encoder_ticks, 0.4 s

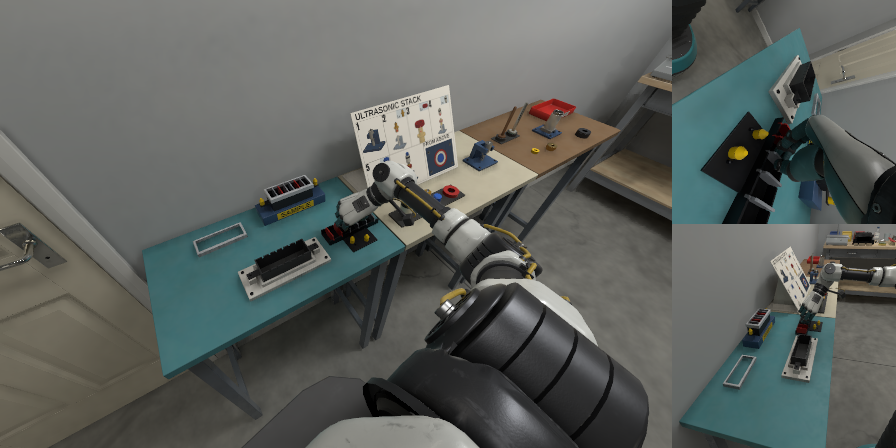R joints 8 53 83 90 -68 -101, 461 -462 32, 45 -8 -89, 18 98 0, 0, tips 15 39 125, 24 53 126, 7 54 126, -10 40 66, -22 39 60. Torso joints 430. Base. Head -41 47. Camera 52 -59 653, 51 -45 -73, -66 -75 0
2144,2649,2994,3067,1269,903,0,15,39,125,24,53,126,7,54,126,-10,40,66,-22,39,60,430,0,0,2048,1578,2581

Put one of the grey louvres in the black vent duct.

2130,2682,3037,3086,1277,941,0,17,56,119,23,48,122,5,47,121,-10,40,63,-21,39,57,430,0,0,2048,1578,2581
